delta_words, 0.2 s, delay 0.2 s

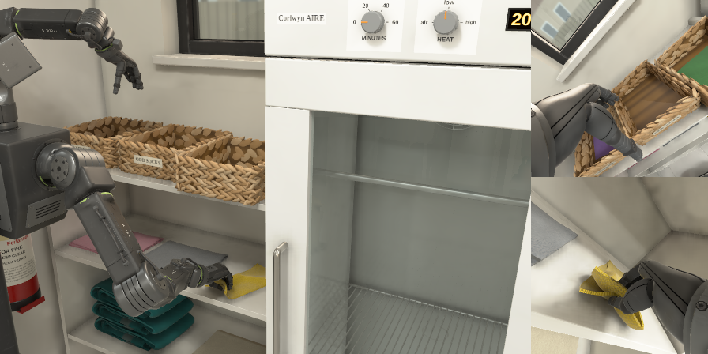R -135 799 1346, 31 89 33, 62 -46 64, 3, tips 15 31 104, 18 47 105, 3 46 105, -11 41 103, -23 42 92. L -397 212 1447, 0 100 0, -48 0 -88, 81, tips 13 10 103, 18 -89 104, 3 -90 105, -11 -90 102, -24 -88 86. Camera 1685, 0 32 95, 100 1 0

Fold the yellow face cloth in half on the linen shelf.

R left 4 down 3 near 4 tipnear 4 tipleft 3 open 8t498495500i499505500m500506500r500509500l500509500 L right 0
